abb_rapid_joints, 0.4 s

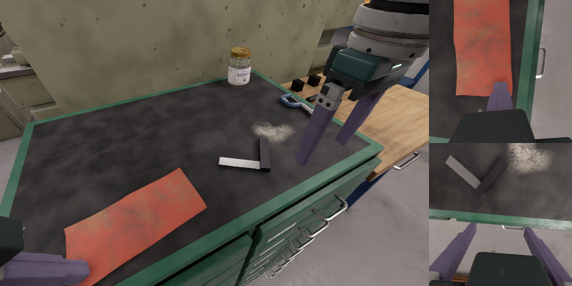R joints 15 57 -23 118 59 -101 37, 270 -280 992, 0 0 -100, 0 -100 0, 80. L joints 43 39 -74 103 58 -67 -19, 300 87 918, 6 -28 -96, -98 -20 0, 0. Torso joints 701. Head -28 44. Camera 172 -39 1190, 64 -34 -69, -47 -88 0
T_ROB_R: MoveAbsJ [15.4,56.5,-23.1,118.4,59.2,-101.0,36.7], vmax, fine, tool0;
T_ROB_R: g_MoveTo 80.0;
T_ROB_L: MoveAbsJ [43.0,39.4,-73.6,103.1,57.6,-67.0,-19.0], vmax, fine, tool0;
T_ROB_L: g_MoveTo 0.0;
Set_torso [700.6];
Set_head [-28.0,43.8];

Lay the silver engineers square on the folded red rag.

T_ROB_L: MoveAbsJ [44.6,40.8,-72.6,106.3,59.3,-69.6,-17.9], vmax, fine, tool0;
T_ROB_L: g_MoveTo 0.2;
Set_head [-27.9,43.9];
